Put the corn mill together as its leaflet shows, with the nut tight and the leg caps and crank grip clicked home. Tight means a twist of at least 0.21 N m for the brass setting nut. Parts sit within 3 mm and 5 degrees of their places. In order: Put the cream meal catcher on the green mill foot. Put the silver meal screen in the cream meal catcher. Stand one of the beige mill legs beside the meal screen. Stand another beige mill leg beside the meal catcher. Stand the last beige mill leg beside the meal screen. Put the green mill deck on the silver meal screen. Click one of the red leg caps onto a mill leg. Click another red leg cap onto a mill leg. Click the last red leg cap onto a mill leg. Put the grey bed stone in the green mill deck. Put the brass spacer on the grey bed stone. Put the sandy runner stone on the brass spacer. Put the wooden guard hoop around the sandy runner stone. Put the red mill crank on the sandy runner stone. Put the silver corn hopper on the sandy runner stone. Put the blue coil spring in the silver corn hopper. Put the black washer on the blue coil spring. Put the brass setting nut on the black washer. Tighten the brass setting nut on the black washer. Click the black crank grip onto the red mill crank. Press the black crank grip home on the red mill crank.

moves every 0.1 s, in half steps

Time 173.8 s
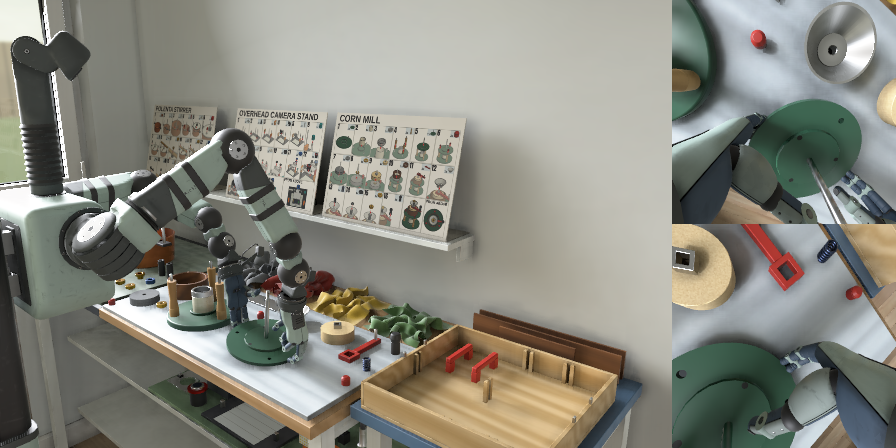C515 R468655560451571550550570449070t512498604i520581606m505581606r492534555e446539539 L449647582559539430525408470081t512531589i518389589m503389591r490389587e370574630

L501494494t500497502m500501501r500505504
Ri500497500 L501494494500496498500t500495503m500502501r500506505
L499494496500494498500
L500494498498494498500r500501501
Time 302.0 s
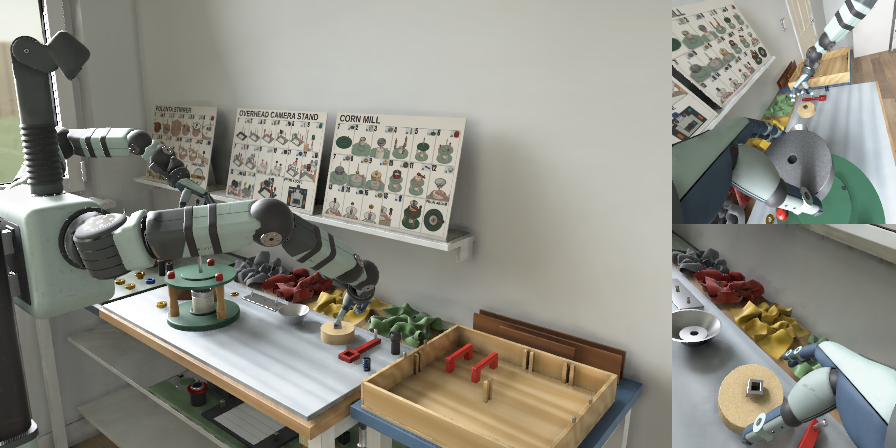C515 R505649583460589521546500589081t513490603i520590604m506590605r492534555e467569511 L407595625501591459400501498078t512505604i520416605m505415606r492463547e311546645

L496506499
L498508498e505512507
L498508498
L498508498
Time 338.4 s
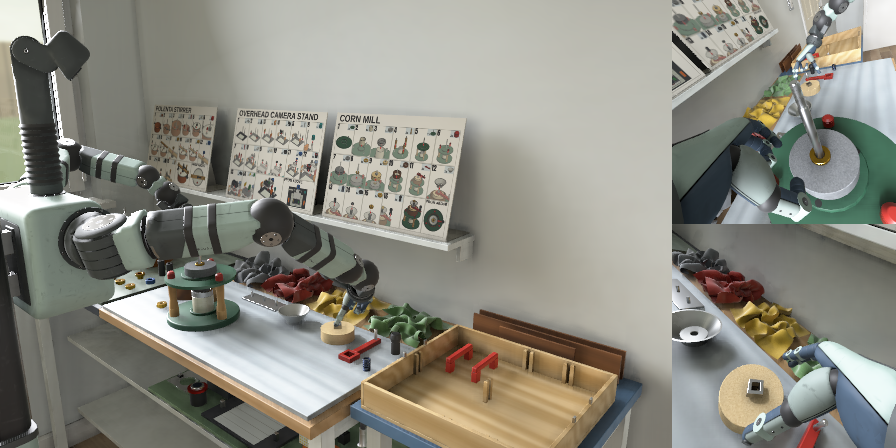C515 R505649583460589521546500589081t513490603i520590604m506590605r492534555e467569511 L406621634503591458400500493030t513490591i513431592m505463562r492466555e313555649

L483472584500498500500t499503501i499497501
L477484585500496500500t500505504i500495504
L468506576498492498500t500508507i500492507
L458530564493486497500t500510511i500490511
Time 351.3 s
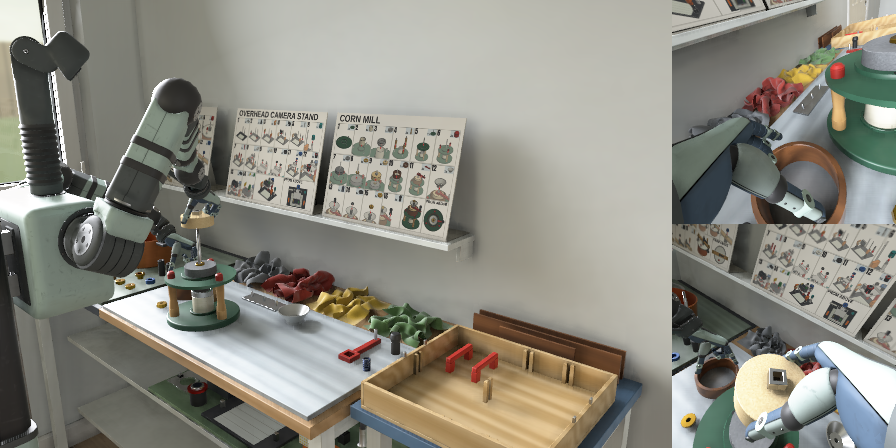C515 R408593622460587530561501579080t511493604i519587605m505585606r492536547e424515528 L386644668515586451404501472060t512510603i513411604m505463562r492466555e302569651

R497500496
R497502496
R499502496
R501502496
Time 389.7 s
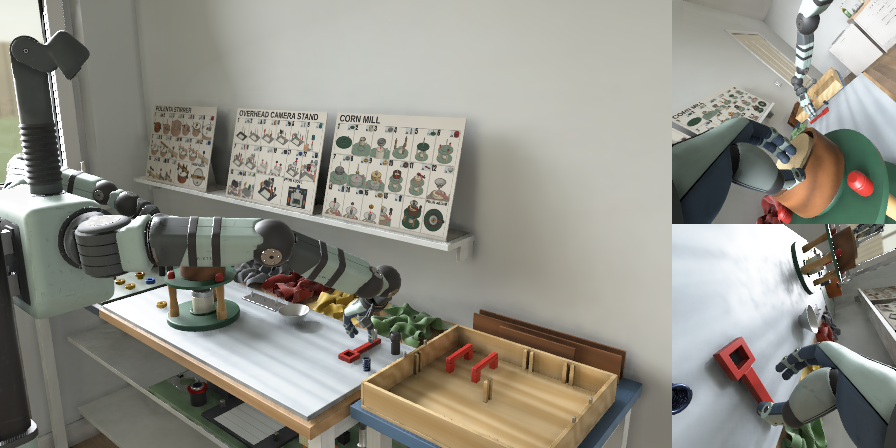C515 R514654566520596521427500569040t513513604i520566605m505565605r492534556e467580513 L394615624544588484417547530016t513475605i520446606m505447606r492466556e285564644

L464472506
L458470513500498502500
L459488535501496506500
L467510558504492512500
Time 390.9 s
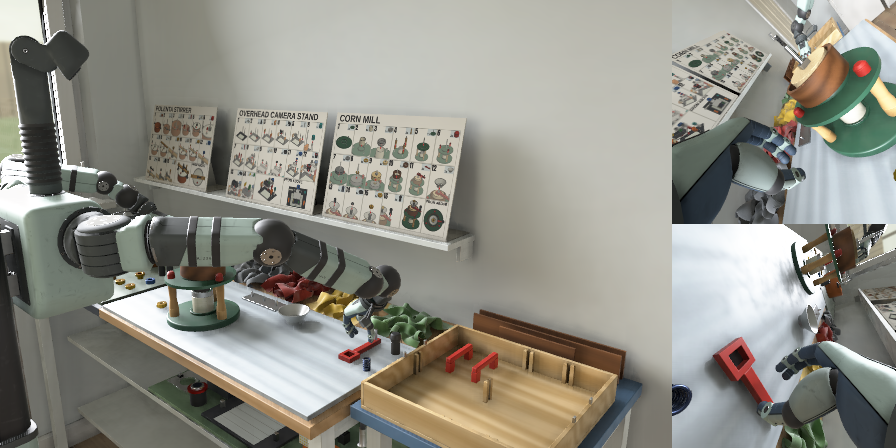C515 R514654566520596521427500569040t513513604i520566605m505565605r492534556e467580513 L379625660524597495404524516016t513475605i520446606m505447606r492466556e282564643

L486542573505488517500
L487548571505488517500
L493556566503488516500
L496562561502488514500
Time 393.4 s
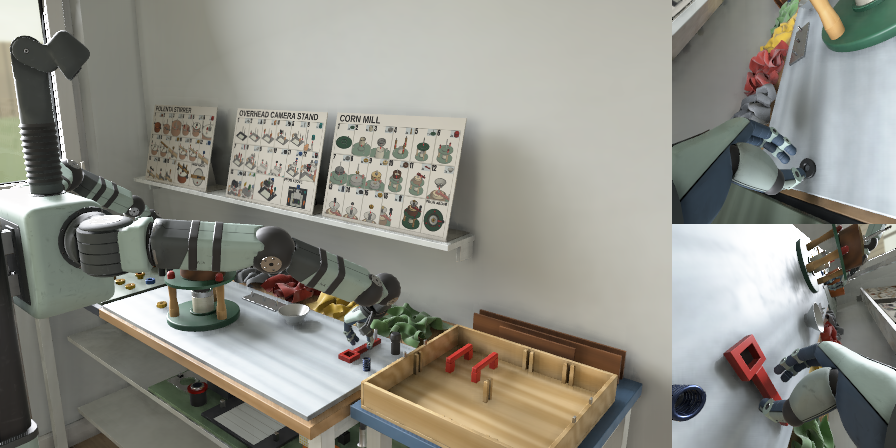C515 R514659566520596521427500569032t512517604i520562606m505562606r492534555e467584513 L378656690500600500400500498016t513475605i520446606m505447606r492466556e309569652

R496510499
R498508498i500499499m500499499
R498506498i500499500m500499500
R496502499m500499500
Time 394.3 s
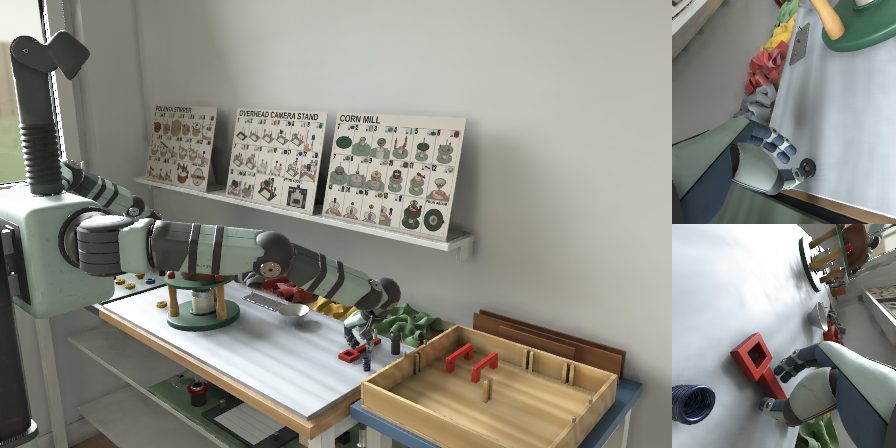C515 R514661566519596521427500569030t513518604i520560606m505560605r492534556e466587514 L378656690500600500400500498016t513475605i520446606m505447606r492466556e309569652

R498498500491500508500t501517496i499490498m500491497r500500498
R498498500491500508500t503528491i499485496m499486495r500500497
Rt503528488i498485495m499485494
Rt499493502i501504501m500504502r500500502
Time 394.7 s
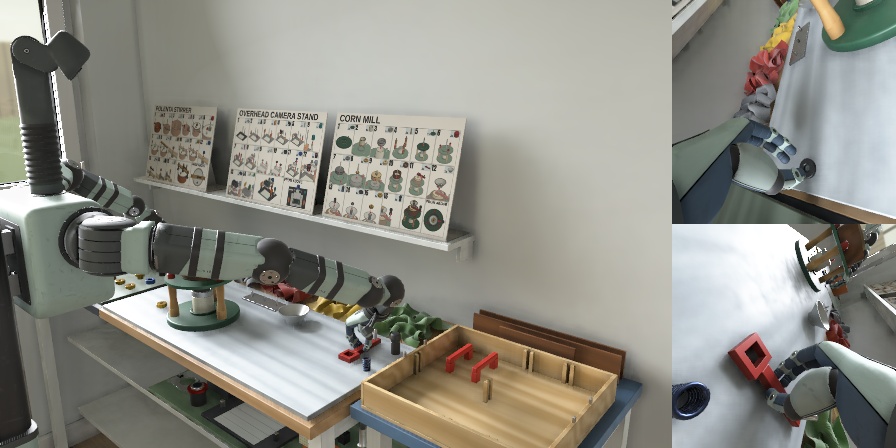C515 R514662567514598515427500569011t513529602i519553604m505553603r492534553e465591517 L378656690500600500400500498016t513475605i520446606m505447606r492466556e309569652

Rt499491502i501505501
Rt500490503i501506502m501506503
Rt500496501i501501500m501501501
Rt500501500i500495500m500495500
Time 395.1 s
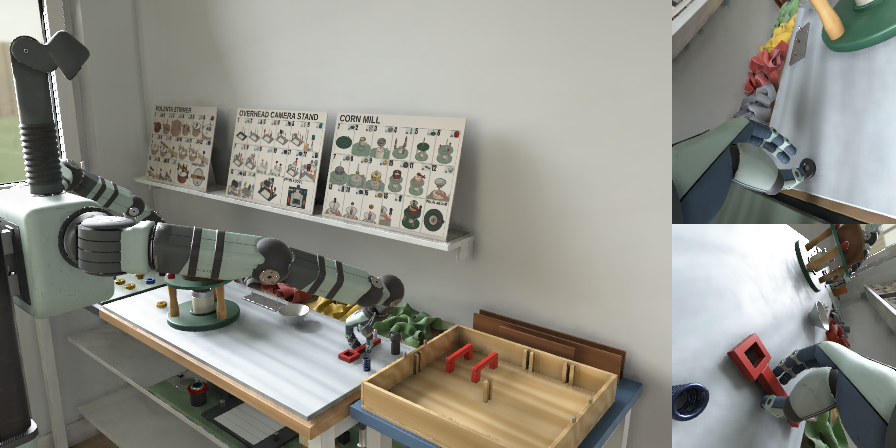C515 R514661567514598515427500569025t512520605i520558606m506558606r492534556e465591517 L378656690500600500400500498016t513475605i520446606m505447606r492466556e309569652

Ri500494499
Ri500495500m500494500
R495498497i500498500m500499500
Rt501510498i499496499m500496498r500500499
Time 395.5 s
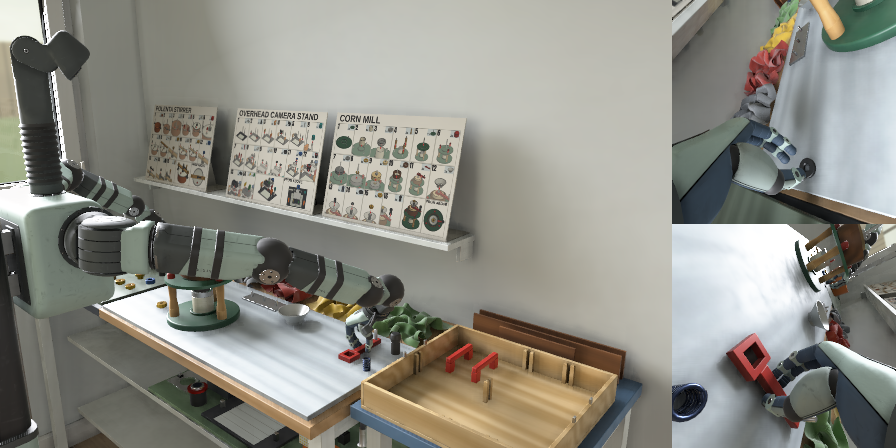C515 R514661567514598515427500569017t512523604i520552606m506552606r492534556e465591517 L378656690500600500400500498016t513475605i520446606m505447606r492466556e309569652

Rt502519494i498492497m499492496r500500497
Rt503524490i498489495m499489494
Rt502521492i498489496m499489495
Rt502521492i498488496m500488495r500500498
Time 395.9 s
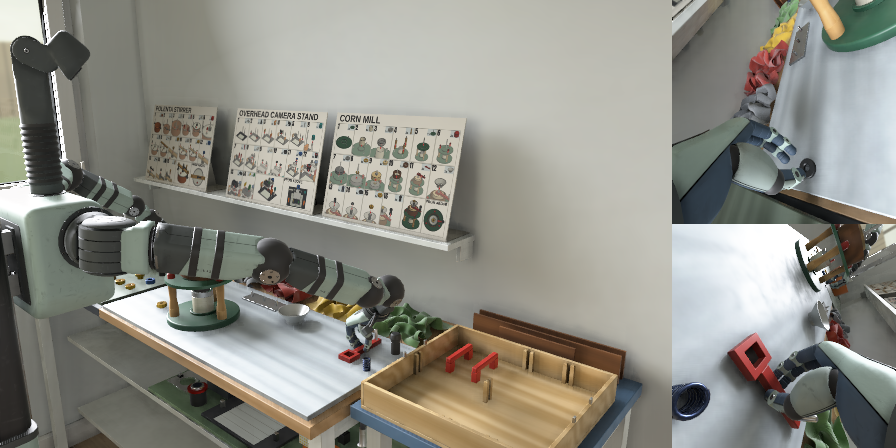C515 R514662567514598515427500569011t513528603i519551605m505551605r492534553e465591517 L378656690500600500400500498016t513475605i520446606m505447606r492466556e309569652

Rr500500498
Rr500500498
Rr500500498
hold
R496494499t502521491r500500498
R496492499
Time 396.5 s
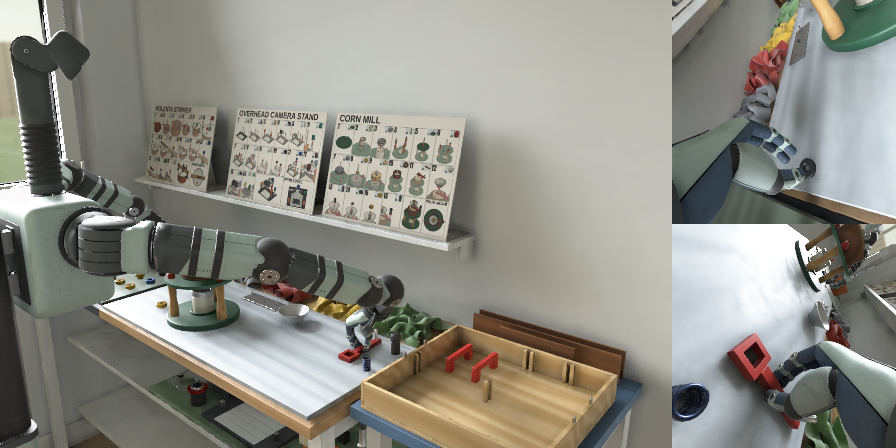C515 R514661567514598515427500569011t513528604i519551605m506551605r492534550e465590517 L378656690500600500400500498016t513475605i520446606m505447606r492466556e309569652

R498486498
R495482497r500501498
R495478497
R496474499
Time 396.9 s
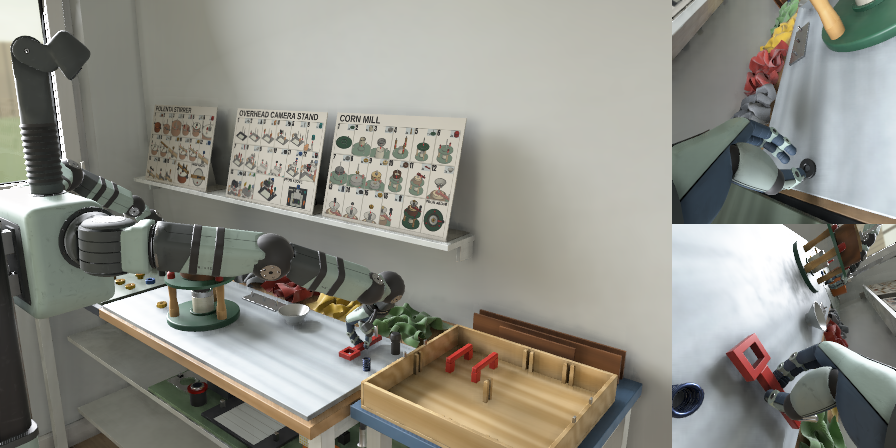C515 R514659566515598515427500569010t513528604i519551605m506551605r492535548e466588516 L378656690500600500400500498016t513475605i520446606m505447606r492466556e309569652

R494480499
Rr500501500
hold
hold
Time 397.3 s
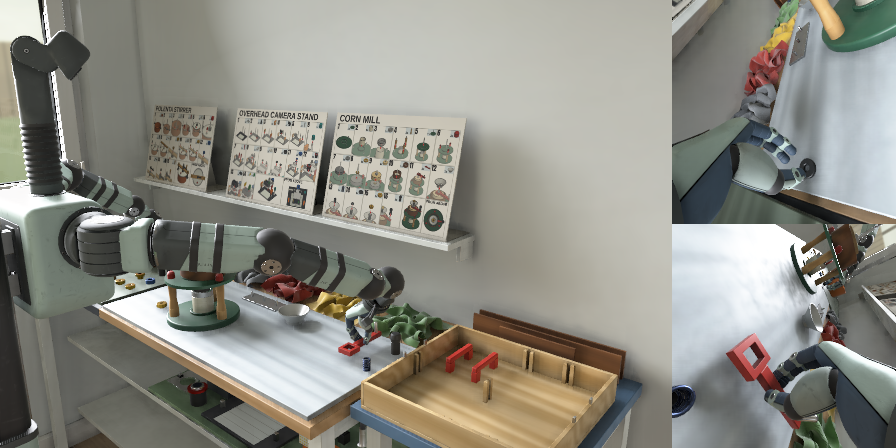C515 R514657567514598515427500569010t513528604i519551605m506551605r492536547e466586516 L378656690500600500400500498016t513475605i520446606m505447606r492466556e309569652

R496484499500502500500
R494470499
R490452500500504500500
R485444505500506500500
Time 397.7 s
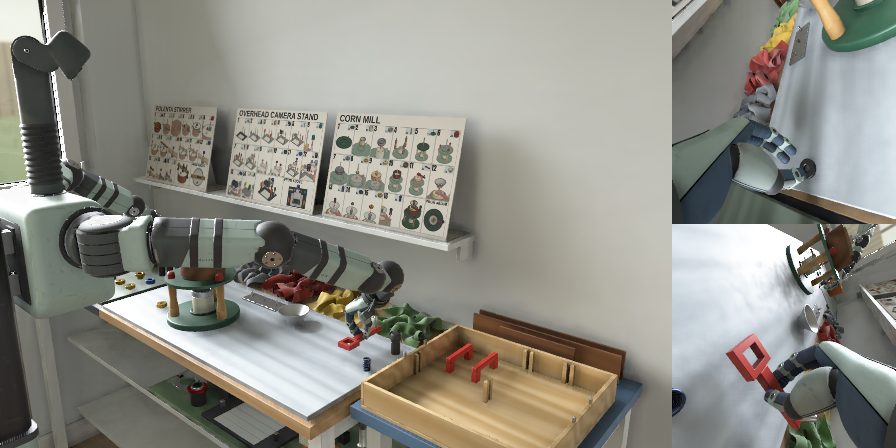C515 R513652567515598515428500570010t513528604i519551605m506551605r492536547e467580515 L378656690500600500400500498016t513475605i520446606m505447606r492466556e309569652

R473436521500510500500
R460436539500514500500
R448448555500518500500
R440464565500518500500
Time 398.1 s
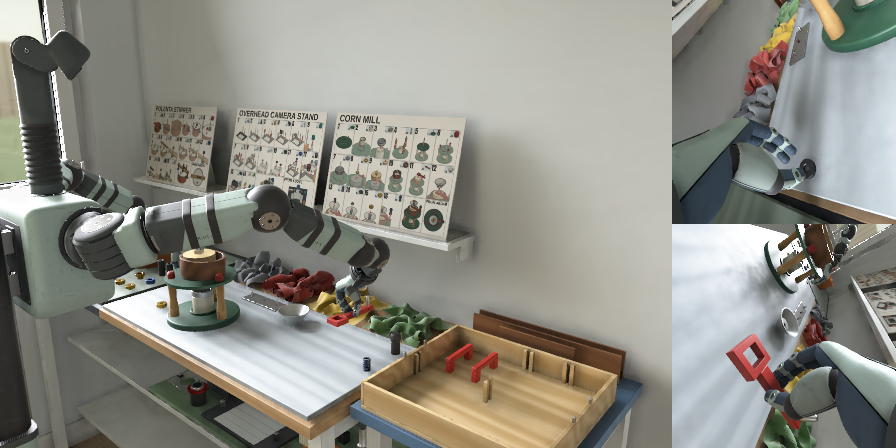C515 R507640574516598514436500576010t513528604i519551605m506551605r492536547e465562516 L378656690500600500400500498016t513475605i520446606m505447606r492466556e309569652

R438474567500518500500
R442476566500520500500
R442474566500520500500
R442474564500518500500
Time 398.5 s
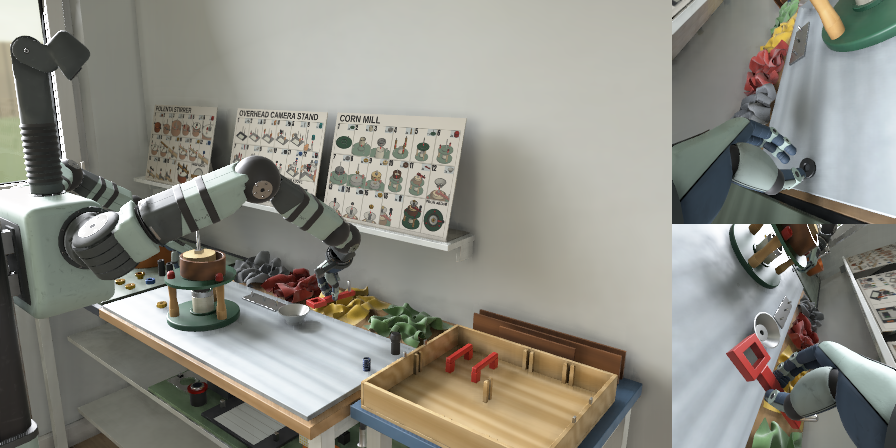C515 R495636588518598511447500585010t513528604i519551605m506551605r492536547e459550522 L378656690500600500400500498016t513475605i520446606m505447606r492466556e309569652

R441474562500518500500
R442472564502520500500
R442472564502520500500e475476531
R442470566500518500500e473480533
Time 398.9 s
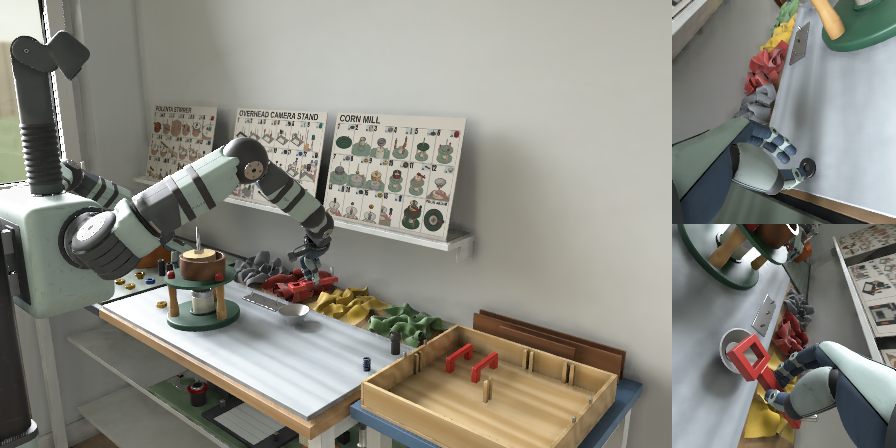C515 R483631602519598509459500591010t513528604i519551605m506551605r492536547e453542529 L378656691500600500400500498016t513475605i520446606m505447606r492466556e309569652

R444472566500518500500e470482539
R444472566500520500500
R442474564500520500500
R439472563502520500500
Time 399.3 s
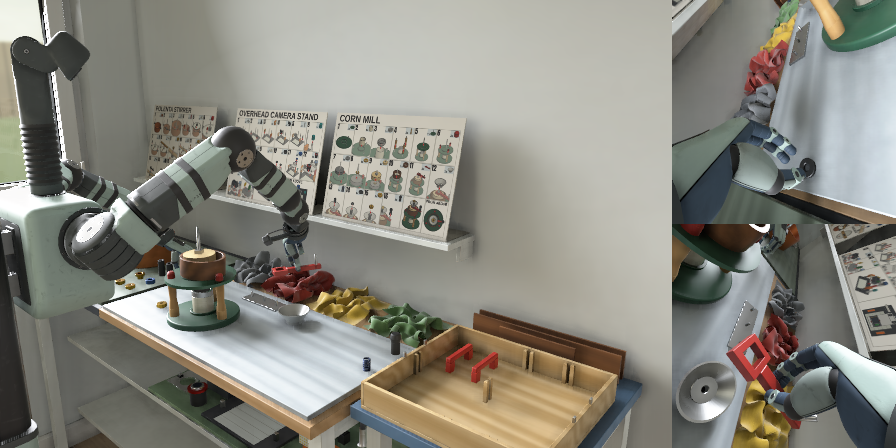C515 R472626616520598505472501596010t513528604i519551605m506551605r492536547e446538537 L378656691500600500400500498016t513475605i520446606m505447606r492466556e309569652

R439476561502520500500
R434478555500518500500
R425486539500512500500
R420496519502508500500i499489496m498488494
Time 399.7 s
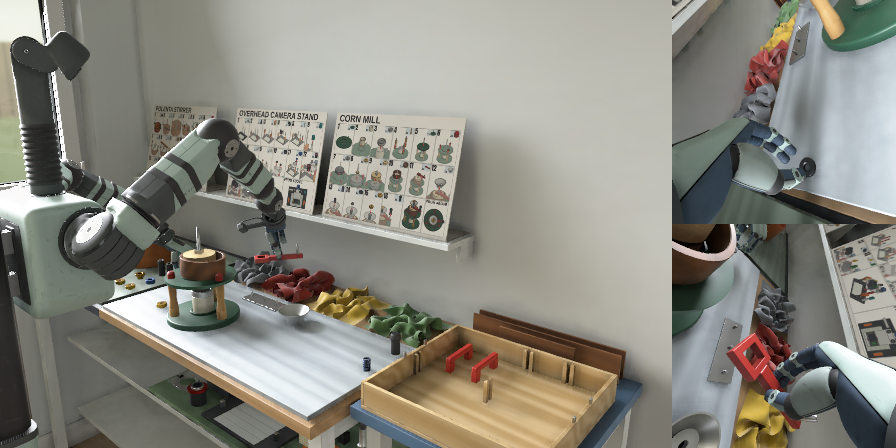C515 R458622628521598503484500599010t513528604i519551605m506551605r492536547e437534545 L378656691500600500400500498016t513475605i520446606m505447606r492466556e309569652

R423506502
R432508493
R450506490
R465502494
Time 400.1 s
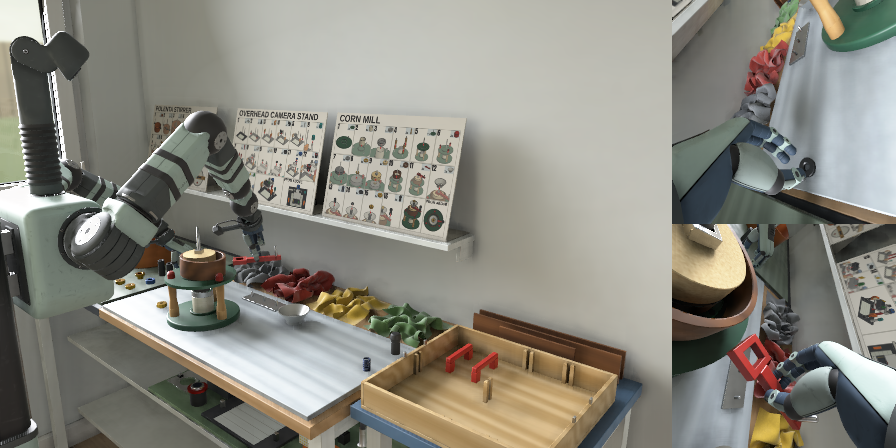C515 R444624628521598503486500599010t513528604i520551605m505551605r492536547e431531547 L378656691501600500400501498016t513475605i520446606m505447606r492466556e309569652

R481500495
hold
hold
hold
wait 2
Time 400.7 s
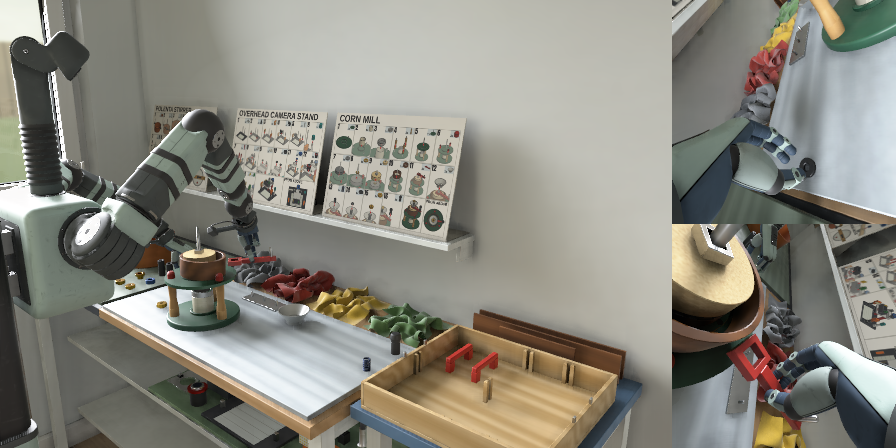C515 R442624628521598503486500599010t513528604i520551605m505551605r492536547e430530548 L378656691500600500400500498016t513475605i520446606m505447606r492466556e309569652

R503498495
hold
hold
hold
R497496496
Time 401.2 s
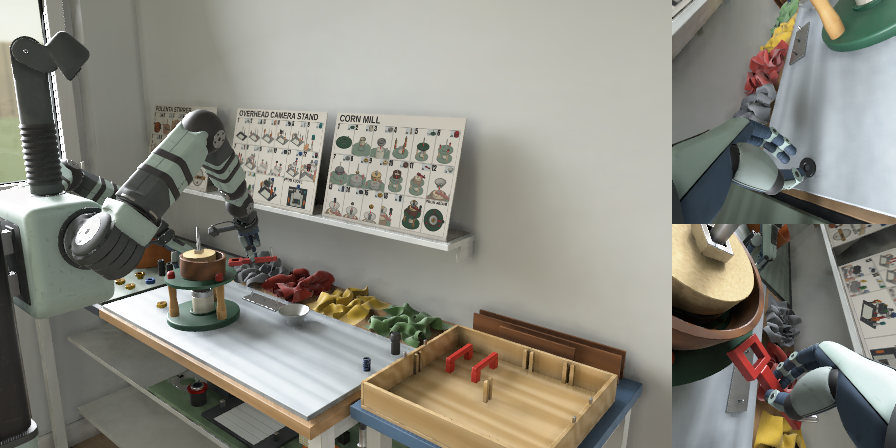C515 R442624628521598503486500599010t513528604i520551605m505551605r492536547e430531548 L378656691500600500400500498016t513475605i520446606m505447606r492466556e309569652

R495496497
R493498495
R493498495
R493498497
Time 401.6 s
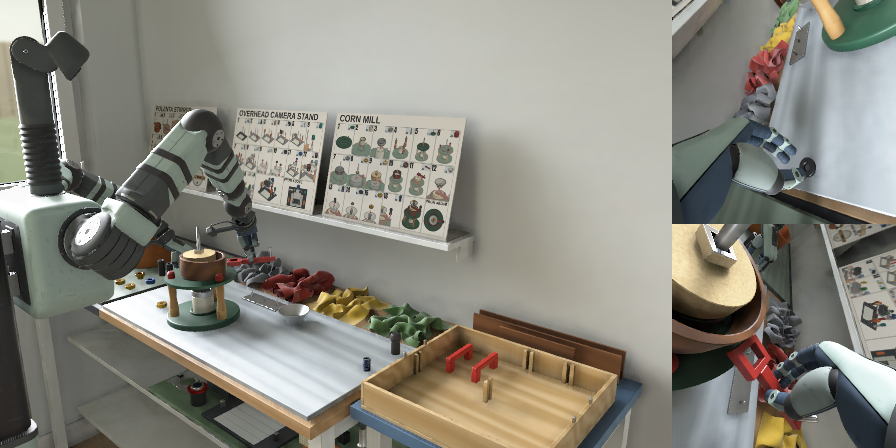C515 R441624628521598503486500599010t513528604i520551605m505551605r492536547e430530548 L378656691500600500400500498016t513475605i520446606m505447606r492466556e309569652

R493498497t501521492m500489495
hold
R495496495
R495496497
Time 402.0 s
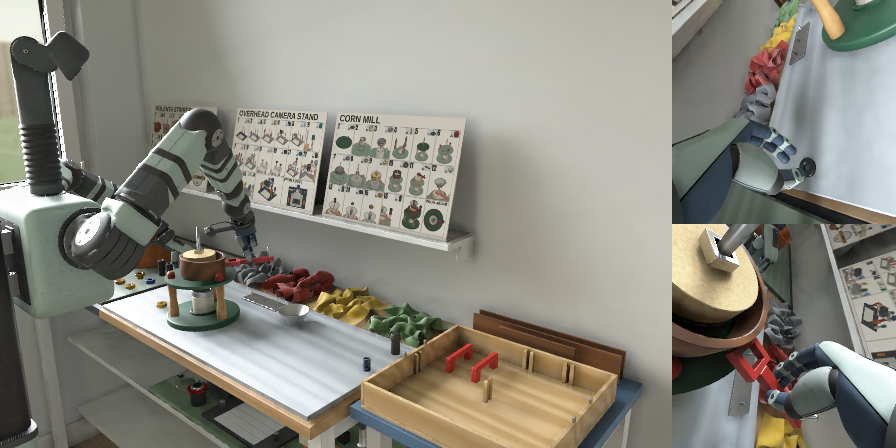C515 R440624628521598503486500599010t512528604i520551605m506551605r492536547e430530548 L378656691500600500400500498016t513475605i520446606m505447606r492466556e309569652

R495496497
R495496497
hold
R497498494
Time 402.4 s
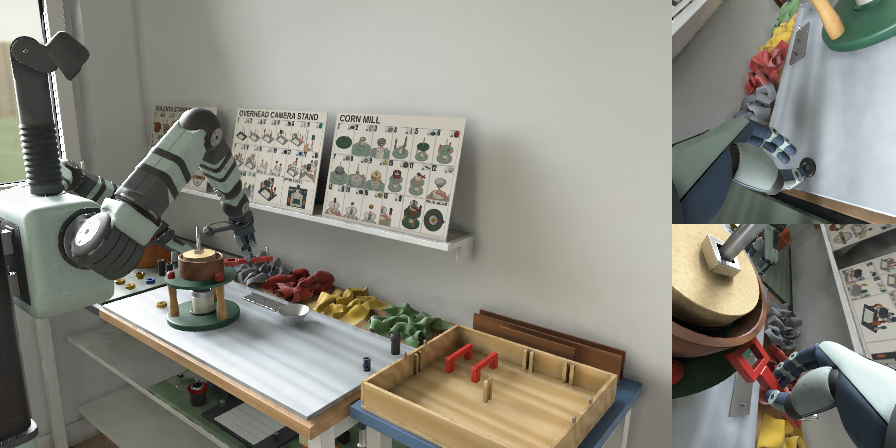C515 R439624628521598503486500599010t512528604i520551605m506551605r492536547e429530548 L378656691500600500400500498016t513475605i520446606m505447606r492466556e309569652

R497498494
hold
R497496496
hold
R497498496
hold
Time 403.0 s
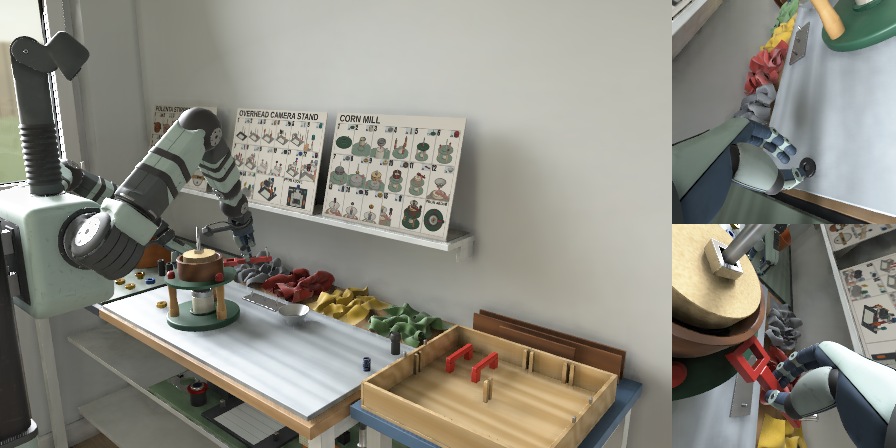C515 R438624627521598503486500599010t512528604i520551605m506551605r492536547e429530548 L378656691500600500400500498016t513475605i520446606m505447606r492466556e309569652

hold
R504490497
R508482499
R508468497500502500500
R501458494498504500500
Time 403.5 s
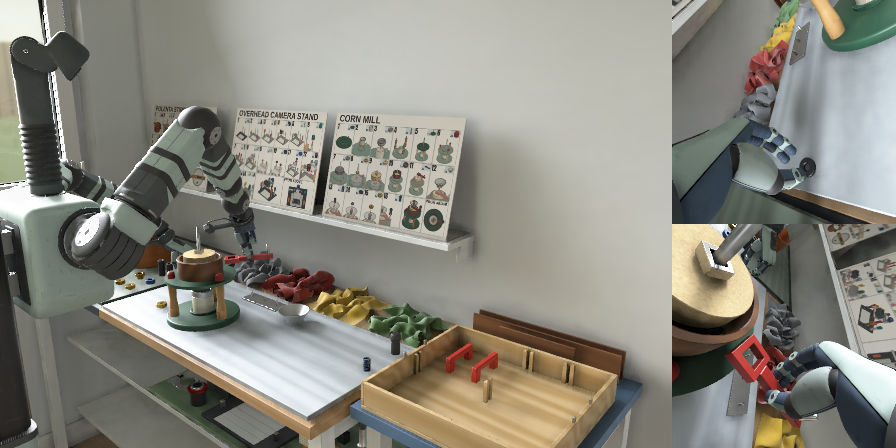C515 R440621627521598503486500599010t512528604i520551605m506551605r492536547e429528546 L378656691500600500400500498016t513475605i520446606m505447606r492466556e309569652

R492446489500506500500
R486438486500508500500
R482434487500510500500
R478436487500512500500e476470478
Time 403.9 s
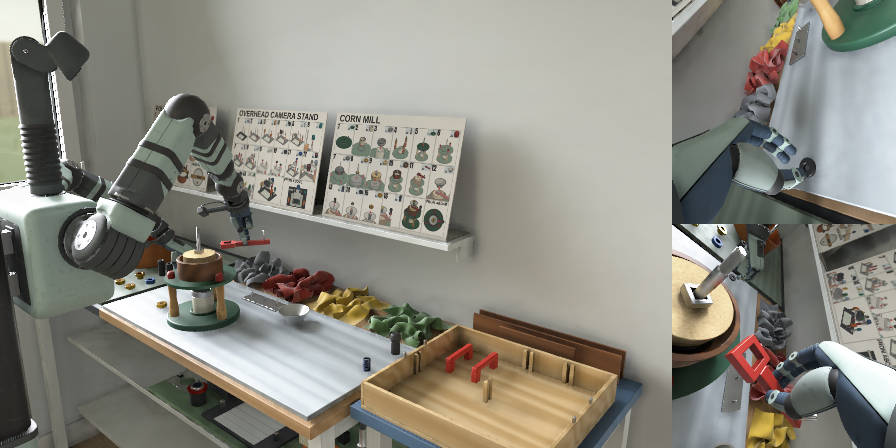C515 R437609626521598501492500600010t512528604i520550605m506551605r492536547e424521541 L378656691501600500400501498016t513475605i520446606m505447606r492466556e309569652

R473438486500514500500
R471440484500516500500
R469442483500514500500
R465444483500514500500
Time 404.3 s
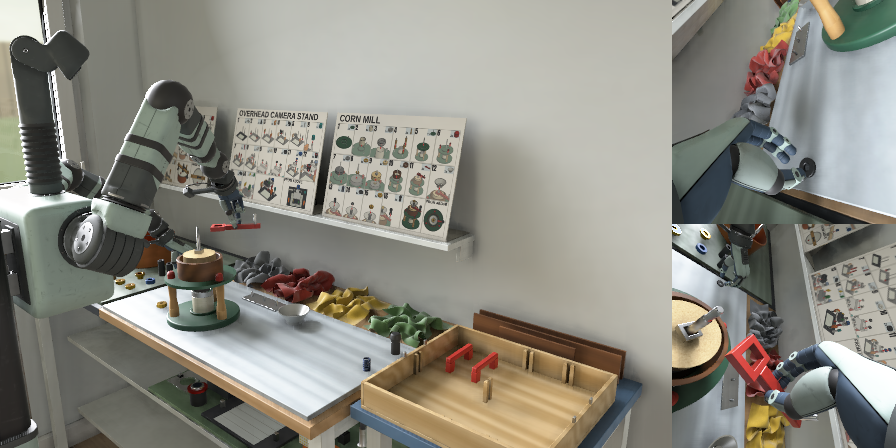C515 R432597623521598500502500600010t512528604i520550605m506551605r492536547e417515536 L378656691500600500400500498016t513475605i520446606m505447606r492466556e309569652

R453458487500516500500
R446476491500518500500
R446492495500516500500
R459504495500512500500
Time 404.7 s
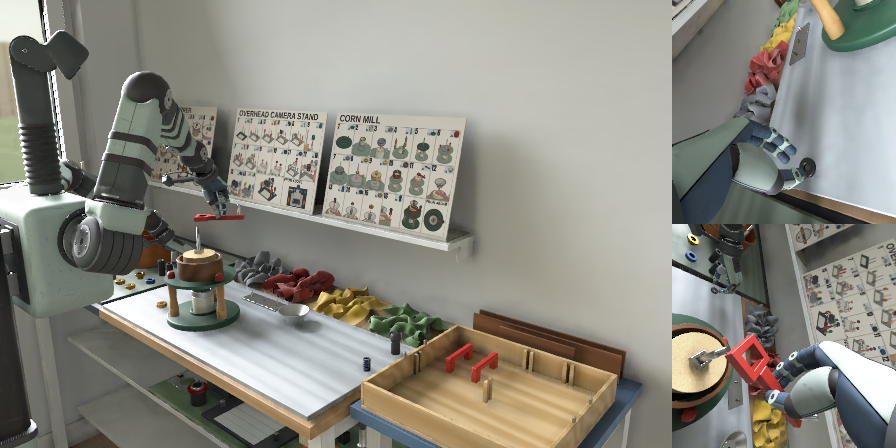C515 R421592622521598497514500599010t512528604i520550605m506551605r492536547e407512534 L378656691501600500400501498016t513475605i520446606m505447606r492466556e309569652

R477514496
R493516495
R499512496
Rt503521491i499490496m499488494
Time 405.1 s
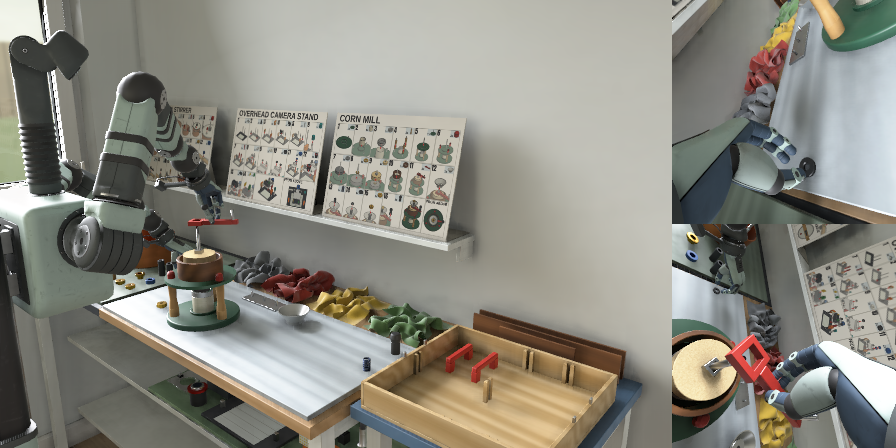C515 R418595621521598496516500599010t512528604i520550605m506551605r492536547e405512536 L378656691500600500400500498016t513475605i520446606m505447606r492466556e309569652

hold
hold
R499496496
hold
R501500496500502502500
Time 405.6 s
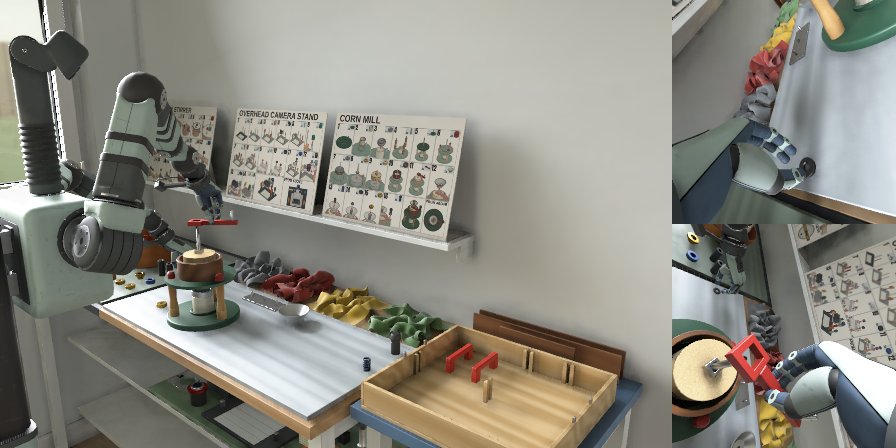C515 R418595621521598496516500599010t512528604i521550605m506551605r492536547e405512536 L378656691501600500400501498016t513475605i520446606m505447606r492466556e309569652

R501502496
R501506496503502504500
R499510496503502506500
R499510496503502506500
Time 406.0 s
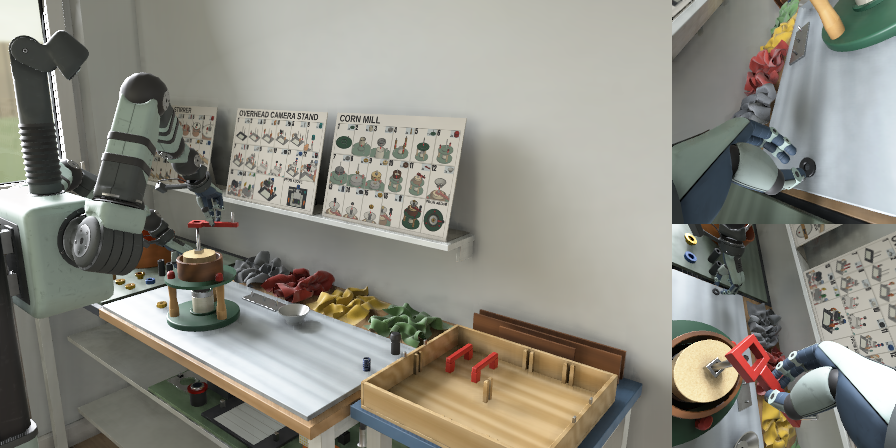C515 R418597621518598497518500598010t512528604i521550605m506551605r492536547e407512536 L378656691501600500400500498016t513475605i520446606m505447606r492466556e309569652

R501510496503502506500
R503510495503502504500
R501510494503502504500
R499510494
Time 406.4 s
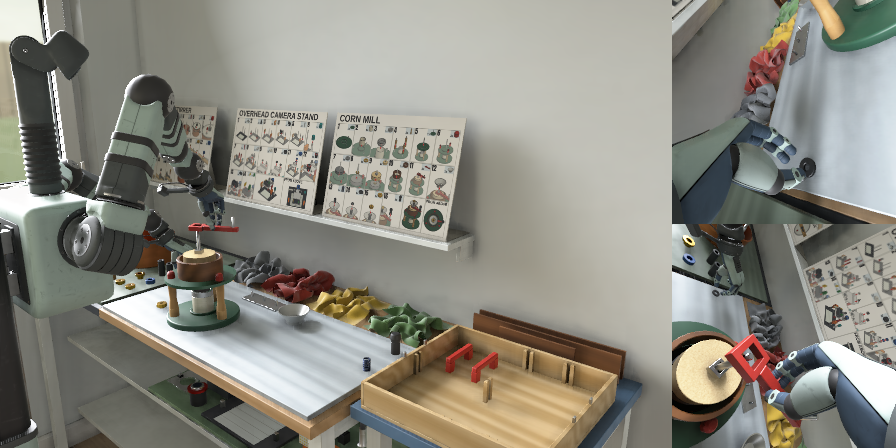C515 R419599621515599498519499598010t512528604i521550605m506551605r492536547e409513537 L378656691500600500400500498016t513475605i520446606m505447606r492466556e309569652

R499510494
R499510496
R500508498
R500508498
